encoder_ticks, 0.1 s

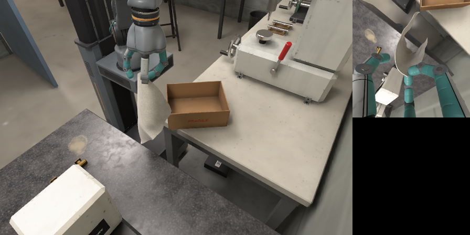R joints 33 30 58 -40 108 -75, 510 -325 402, 0 -12 -99, 99 12 -2, 32, tips 0 -58 147, 7 -2 132, -6 -3 132. Torso joints 496. Camera 866 -655 771, -43 53 -73, 80 60 -3
2424,2387,2705,1588,3272,1199,32,0,-58,147,7,-2,132,-6,-3,132,496

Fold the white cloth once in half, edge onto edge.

2413,2389,2752,1644,3240,1142,34,0,-59,147,-7,-4,123,8,-4,122,496
